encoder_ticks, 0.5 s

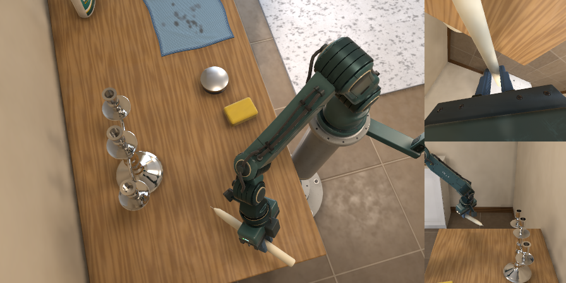R joints 22 27 116 -31 29 86, 428 -28 150, 21 41 -89, -98 5 -21, 19. Camera 585 -91 1114, -31 -18 -93, -49 87 0
2293,2360,3372,1690,2379,3028,19

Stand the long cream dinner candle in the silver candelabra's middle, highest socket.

2367,2167,3423,1748,2344,2867,0
